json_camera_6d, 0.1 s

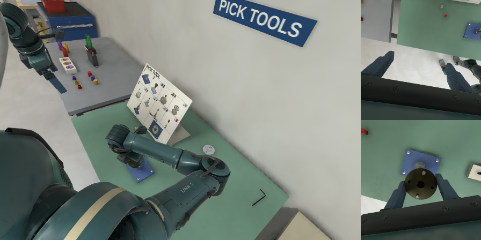R -187 162 725, 2 53 85, 90 35 -24, 62. L -435 -147 628, -2 51 86, 54 73 -42, 110. Base. Camera 747, 11 -73 -68
{"right": {"position": [-0.187, 0.162, 0.725], "rotation": [0.428, -0.771, 0.472, 0.904, 0.354, -0.242], "gripper": 0.062}, "left": {"position": [-0.435, -0.147, 0.628], "rotation": [0.840, -0.459, 0.290, 0.543, 0.730, -0.416], "gripper": 0.110}, "base": [0.000, 0.000, 0.000]}

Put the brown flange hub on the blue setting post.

{"right": {"position": [-0.178, 0.149, 0.746], "rotation": [0.432, -0.773, 0.465, 0.902, 0.357, -0.243], "gripper": 0.052}, "left": {"position": [-0.435, -0.147, 0.628], "rotation": [0.840, -0.459, 0.290, 0.543, 0.730, -0.416], "gripper": 0.110}, "base": [0.000, 0.000, 0.000]}
